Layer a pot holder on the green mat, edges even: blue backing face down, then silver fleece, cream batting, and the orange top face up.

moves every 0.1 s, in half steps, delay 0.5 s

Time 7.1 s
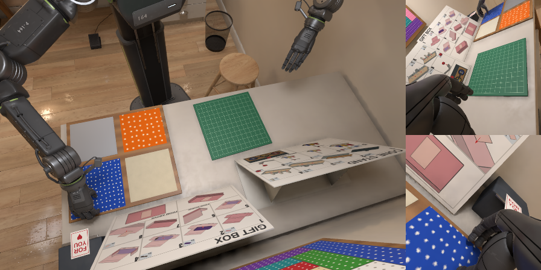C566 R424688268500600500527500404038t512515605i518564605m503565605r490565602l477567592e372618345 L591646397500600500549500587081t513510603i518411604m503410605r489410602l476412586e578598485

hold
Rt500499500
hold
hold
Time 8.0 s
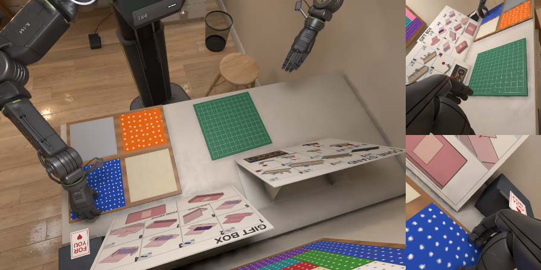C566 R424690268500600500527500404038t512514605i518564605m503565605r490565602l477567592e373619345 L591646397500600500549500587081t513510603i518411604m503410605r489410602l476412586e578598485

Rt500505500i500495500m500496500r500495500l500494500
Rr500495500
R498504501497500500500i500495500m500496500r500495500l500495500
Rt500505500i500495500m500496500r500495500l500495500
Ri500495500m500496500r500495500l500495500
Rt501505500i500495500m500496500r500495500l500495500
Rt501506500i500495500m500496500r500495500l500495500
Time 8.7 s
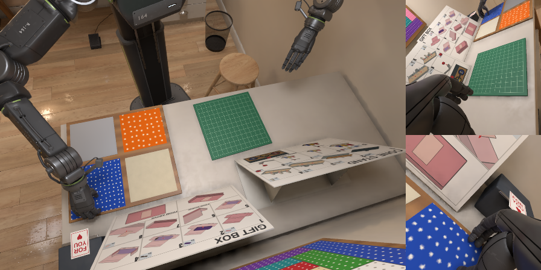C566 R424690269500600500527500404035t512515604i518563605m503563605r490563602l477564592e373619345 L591646397500600500549500587081t513510603i518411604m503410605r489410602l476412586e578598485

Rt501506500i500495500m500496501r500495500l500495500
Rt501507499i500495500m500496500r500495500l500495500
Rt501507499i500495500m500495500r500494500l500495500
Rt500506500i500495500m500495500r500494500l500495500
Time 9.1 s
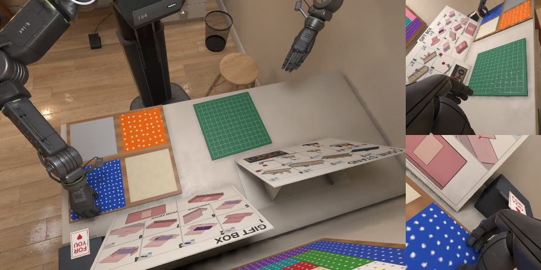C566 R424690269500600499527499404027t512518605i518556605m503558605r490556602l477557592e373619346 L591646397500600500549500587081t513510603i518411604m503410605r489410602l476412586e578598485

Rt500505500i500495500m500495500r500494500l501495500
Rt500505500i500494500m500495500r500494500l501495500
Rt500506500i500494499m500495500r500494500l500495500
Rt500506500i500494499m500495500l500495500
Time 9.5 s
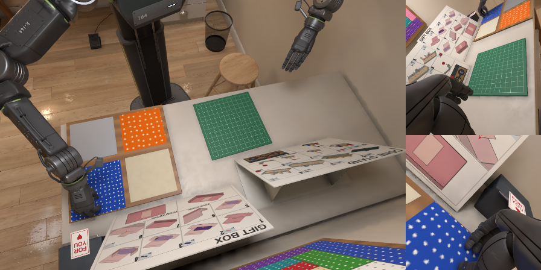C566 R424690269500600499527499404018t512521605i518550605m504553605r490550602l476551592e373619346 L591646397500600500549500587081t513510603i518411604m503410605r489410602l476412586e578598485

Rt500506500i500496499m500495500r500497499
Rt500507500i500497499m500495500
Rt501504499i500498500m500499500
Rt503522491i498489495m500495497
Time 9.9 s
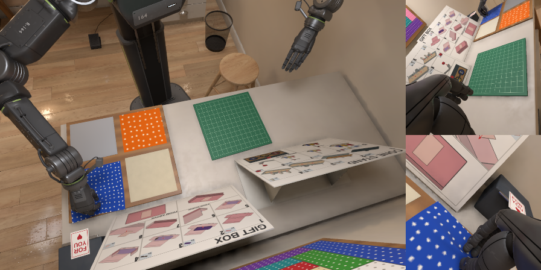C566 R424690269500600499527499404007t512527605i518545606m504547605r490543603l477545592e373619346 L591646397500600500549500587081t513510603i518411604m503410605r489410602l476412586e578598485

Rt506538478i497480489m501489493
Rt509546467i495476485m501486492
Ri495478485
Ri496477485
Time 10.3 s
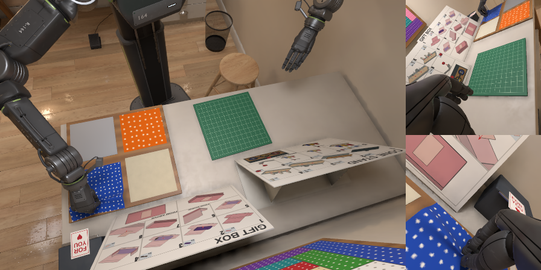C566 R424690269500600499527499404000t512530606i518540605m503541606r490538602l477540592e373619346 L591646397500600500549500587081t513510603i518411604m503410605r489410602l476412586e578598485

hold
hold
hold
hold
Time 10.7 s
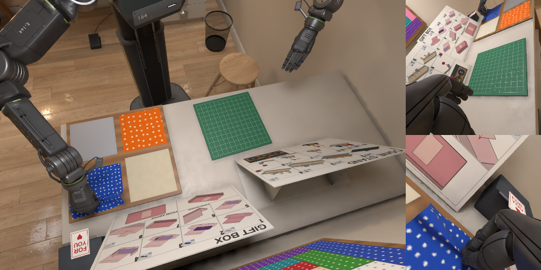C566 R424690269500600499527499404000t512533605i518538604m503540605r490538602l477540592e373619346 L591646397500600500549500587081t513510603i518411604m503410605r489410602l476412586e578598485

R498498501503500500500
R498492501
R498484501
R500474503i496476484m501486491
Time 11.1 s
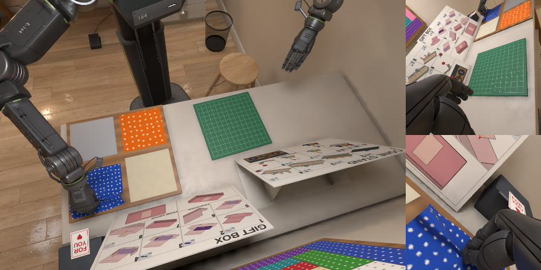C566 R424690269500600498527498404000t512534604i518538604m504541605r490538602l477540592e373619346 L591646397500600500549500587081t513510603i518411604m503410605r489410602l476412586e578598485

R499466506
R499458508
R496454511t508541469
R496448514
R495446517
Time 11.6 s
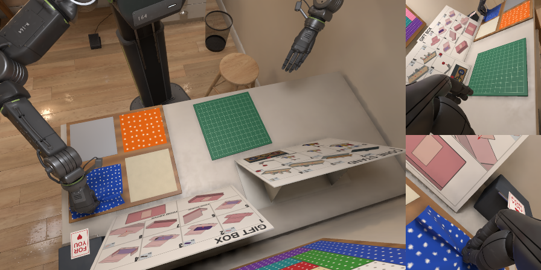C566 R424689268500600500527500404000t512535604i518539604m504541606r490538602l477540592e373618346 L591646397500600500549500587081t513510603i518411604m503410605r489410602l476412586e578598485

R496442521
R493444526
R492450529
R493464523
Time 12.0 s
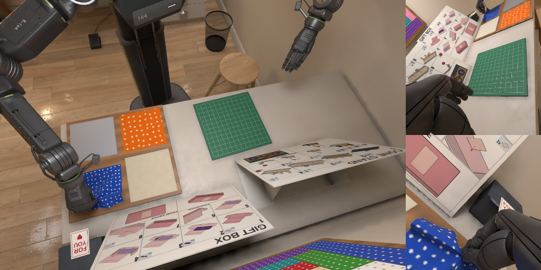C566 R424683270500600500527500404000t512536604i518540605m503541606r490538602l477540592e371616346 L591646397500600500549500587081t513510603i518411604m503410605r489410602l476412586e578598485

hold
hold
hold
hold
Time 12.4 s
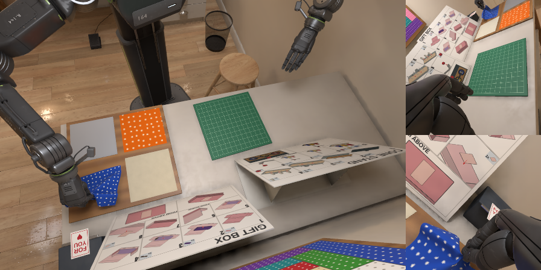C566 R423674272500600499527499404000t512536604i518540605m503541606r490538602l477540592e367611348 L591646397500600500549500587081t513510603i518411604m503410605r489410602l476412586e578598485

hold
hold
hold
hold
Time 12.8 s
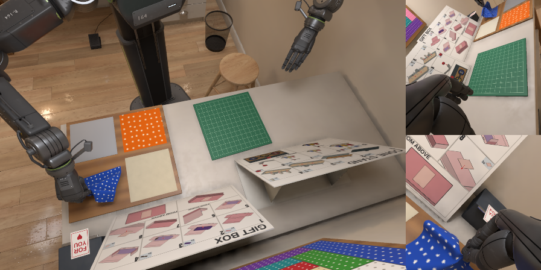C566 R423671275500600500527500404000t512536604i518540605m503541606r490538602l477540592e365608350 L591646397500600500549500587081t513510603i518411604m503410605r489410602l476412586e578598485

R498500501
hold
hold
hold
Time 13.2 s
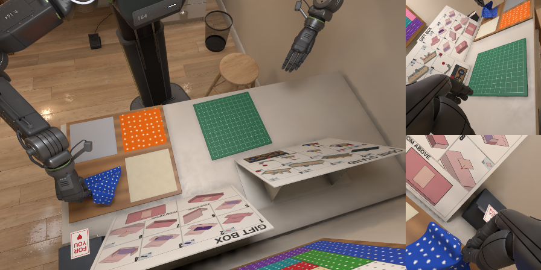C566 R423671275500600500527500404000t512536604i518540605m503541606r490538602l477540592e365608350 L591646397500600500549500587081t513510603i518411604m503410605r489410602l476412586e578598485

hold
hold
hold
hold
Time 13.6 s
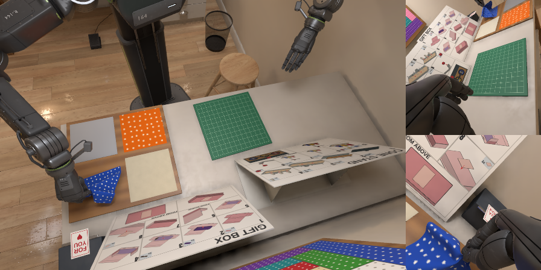C566 R422671275500600500527500404000t512536604i518540605m503541606r490538602l477540592e365608350 L591646397500600500549500587081t513510603i518411604m503410605r489410602l476412586e578598485

hold
hold
hold
hold
hold
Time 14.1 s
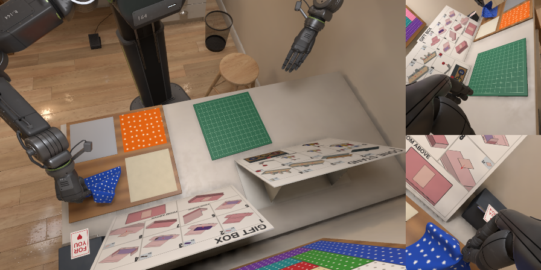C566 R422671275500600500527500404000t512536604i518540605m503541606r490538602l477540592e365608350 L591646397500600500549500587081t513510603i518411604m503410605r489410602l476412586e578598485

hold
hold
hold
hold
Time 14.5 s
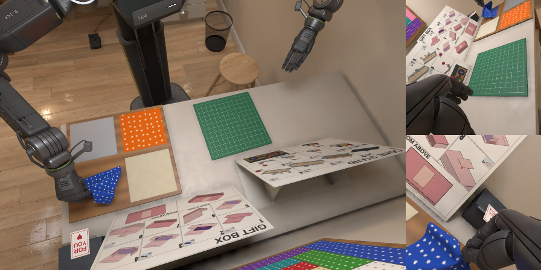C566 R422671275500600500527500404000t512536604i518540605m503541606r490538602l477540592e365608350 L591646397500600500549500587081t513510603i518411604m503410605r489410602l476412586e578598485

R495484507
R492470512
R487458518
R486452521
R489446524
R490442526
R492440525
R496440524
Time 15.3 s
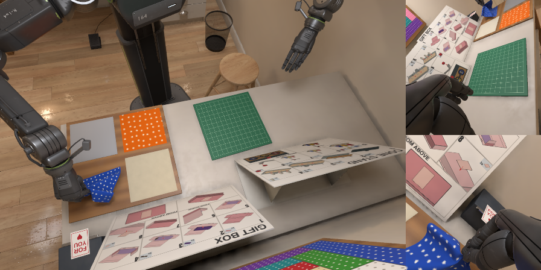C566 R422669275500600500527500404000t512536604i518540605m503541606r490538602l477540592e364608351 L591646397500600500549500587081t513510603i518411604m503410605r489410602l476412586e578598485

R505442522
R511442520500498500500
R524440524502494499500
R538438531503490500500
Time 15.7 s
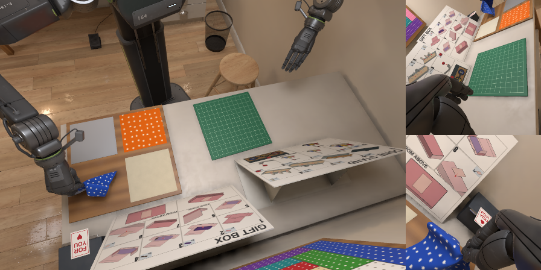C566 R420661279500600499527499404000t512536604i518540605m503541606r490538602l477540592e361603354 L591646397500600500549500587081t513510603i518411604m503410605r489410602l476412586e578598485

R553438537500486500500
R565444543500482500500
R570456546500478500500
R574468548500476500500
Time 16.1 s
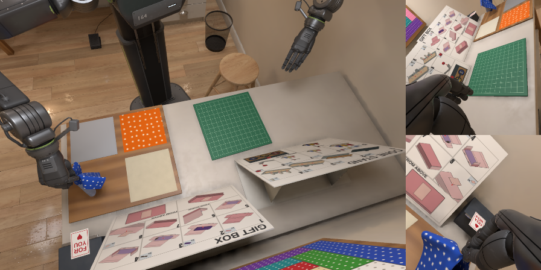C566 R421652282500600499528499404000t512536604i518540605m503541606r490538602l477540592e359600356 L591646397500600500549500587081t513510603i518411604m503410605r489410602l476412586e578598485

R576482550500474500500
R577490548500472500500
R581494550502470499500
R584496551502468499500
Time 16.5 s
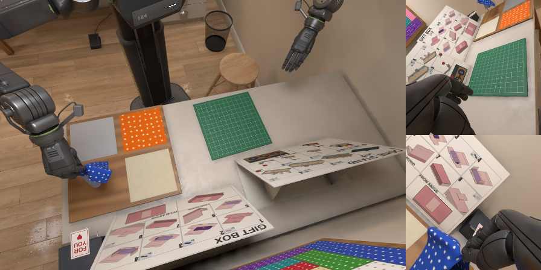C566 R429642287500600500535500406000t512536604i518540605m503541606r490538602l477540592e359600355 L591646397500600500549500587081t513510603i518411604m503410605r489410602l476412586e578598485

R587496551502466499500
R590496551500462500500
R592496552500460500500
R596496553500458500500e559528458
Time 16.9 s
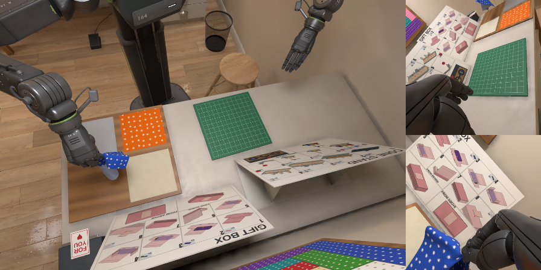C566 R441639295500600499547500412000t512536604i518540605m503541606r490538602l477540592e363602352 L591646397500600500549500587081t513510603i518411604m503410605r489410602l476412586e578598485

R599498557500458500500 Le499496498
R603498559500458500500
R604498560502456499500
R604498560500456497500e580514462
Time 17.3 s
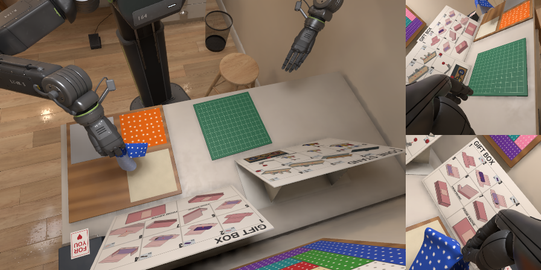C566 R453639301500600500561500421000t512536604i518540605m503541606r490538602l477540592e369607346 L591646397500600500549500587081t513510603i518411604m503410605r489410602l476412586e578598485

R604498560500458497500e584504464
R605498557499458498500e585492465
R604498553500460500500
R601498553500462500500
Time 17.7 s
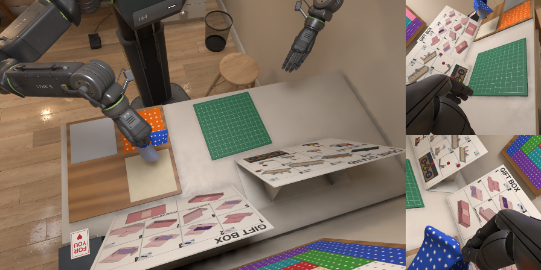C566 R471639311499600500579500439000t513536604i518540605m503541606r490538602l477540592e378612340 L591646397500600500549500587081t513510603i518411604m503410605r489410602l476412586e578598485

R598500552502466499500
R598502552500468497500
R595502552500470497500e595500488
R595500552499470498500e592484490
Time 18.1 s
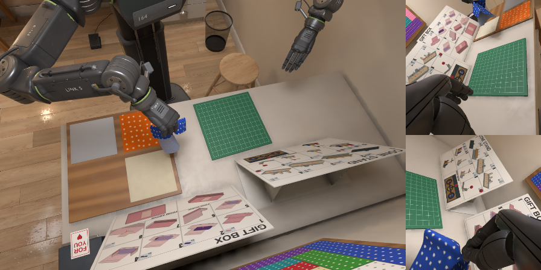C566 R487639320500600500591500458000t513537604i518540605m503541605r490538602l477540592e391613334 L591646397500600500549500587081t513510603i518411604m503410605r489410602l476412586e578598485

R595500552499472498500
R594500550499472498500
R591500550499474498500
R589500547499474498500
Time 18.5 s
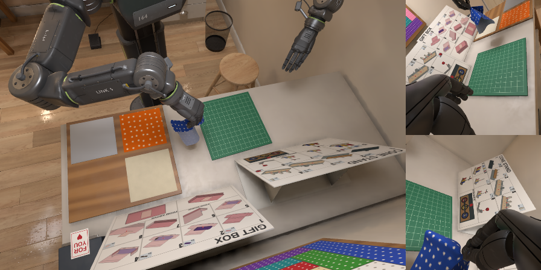C566 R503639327500600500597501476000t513537604i518540605m503540605r490538602l477540592e406614330 L591646397500600500549500587081t513510603i518411604m503410605r489410602l476412586e578597485

R586500547502476499500e590496513
R582502545502478499500
R581504543500478497500
R576504541499480498500
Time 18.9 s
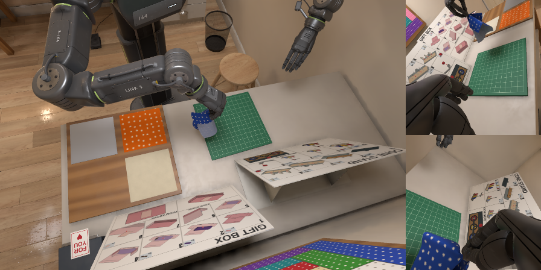C566 R518639335499600500600501492000t513537604i518540605m503540605r490538602l477540592e421612329 L591646397500600500549500587081t513510603i518411604m503410605r489410602l476412586e578597485

R574506538499480498500
R573506537499482498500t508537471i496479486
R570506536499484498500
R567506536499484498500
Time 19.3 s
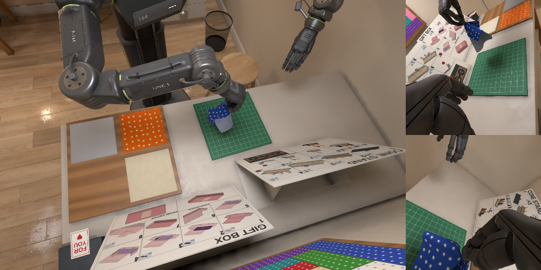C566 R532640342499600501600501505000t513537604i518540605m503540605r490538602l477540592e435612331 L591646397500600500549500587081t513510603i518411604m503410605r489410602l476412586e578598485

R563508534499486498500
R562508533500486497500
R558508531500488497500
R555506530500488497500
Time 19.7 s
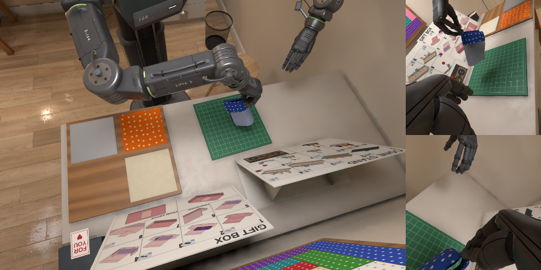C566 R545641348499600500599501516000t512540603i517535603m503540605r490538602l477540592e448612335 L591646397500600500549500587081t513510603i518411604m503410605r489410602l476412586e578598485

R550504527499490498500e556488542
R546502525500490500500e554480542
R540502522500492500500e547472537
R535502518499494498500
